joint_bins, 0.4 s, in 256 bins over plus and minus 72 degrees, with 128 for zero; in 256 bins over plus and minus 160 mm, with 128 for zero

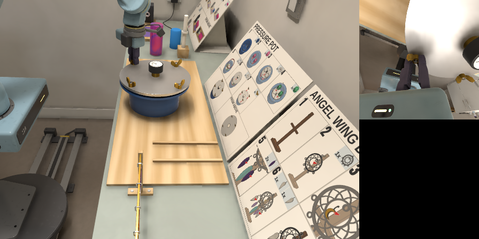R joints -38 29 -32 108 5 57 121, 518 122 136, 0 0 -100, 65 -76 0, 14. Torso joints 447. Base. Camera 565 -737 549, 11 79 -60, 99 -8 8

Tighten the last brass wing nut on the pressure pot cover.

122 130 120 128 133 130 151 0 128 128 128 128
